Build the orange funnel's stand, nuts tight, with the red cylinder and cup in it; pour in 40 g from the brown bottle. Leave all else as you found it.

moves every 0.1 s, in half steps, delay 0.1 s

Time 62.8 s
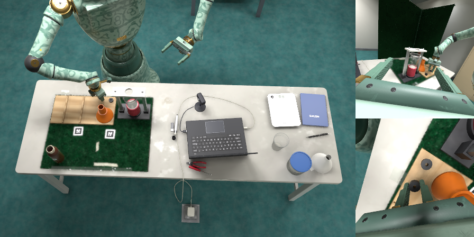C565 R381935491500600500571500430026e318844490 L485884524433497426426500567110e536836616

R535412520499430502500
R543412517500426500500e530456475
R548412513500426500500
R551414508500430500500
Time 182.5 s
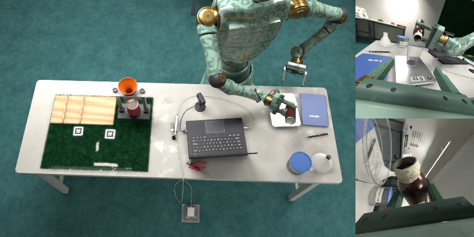C565 R651905449580486442512409539053e547873483 L663923506473508404404500527104e722867584

R502494505494500503500e505492496
R496516486533500491500e496504500
R494516485531500490500
R497506494
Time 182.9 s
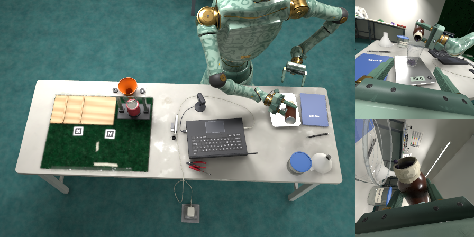C565 R651905449581486442512408538053e547872483 L663923506473508404404500527104e722867584

R498500499502500501500
hold
hold
hold
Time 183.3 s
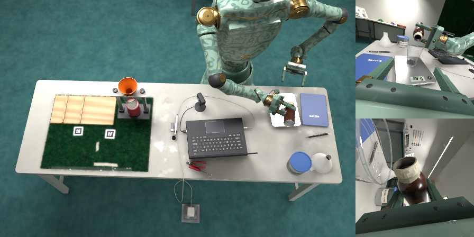C565 R651906449580489442511406533053e547872483 L663923506473508404404500527104e722867584

hold
hold
hold
hold
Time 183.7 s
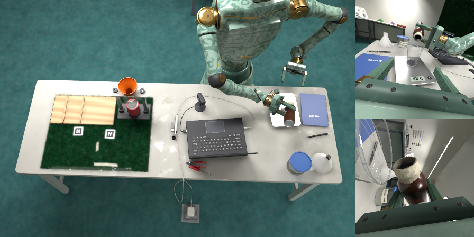C565 R651906449580488442511406534053e547872483 L663923506473508404404500527104e722867584

hold
R503486511478500506500
R505480519465500510500
R501498503497500501500
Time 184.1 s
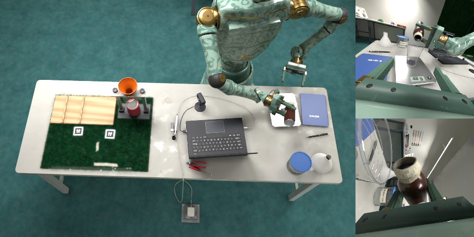C565 R651904450581485443514411543053e547872483 L663923506473508404404500527104e722867584

R495518484534500489500
R494516485531500490500
hold
hold
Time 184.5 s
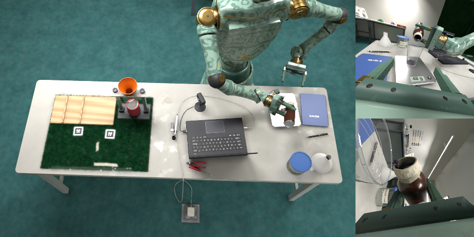C565 R651907448580489441510405530053e546873483 L663923506473508404404500527104e722867584

hold
hold
hold
hold
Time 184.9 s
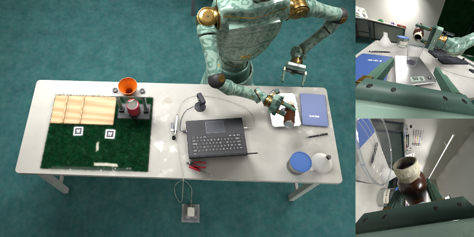C565 R651907448580489441510405530053e546873483 L663923506473508404404500527104e722867584

hold
hold
R502484513475500507500e508490498
R504476521458500513500e514488496
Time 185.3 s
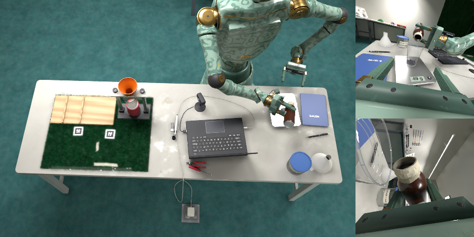C565 R651906449580489441510406533053e547872483 L663923506473508404404500527104e722867584

R503494504492500502500e504498500
R495516484531500490500
R493516484531500490500
hold
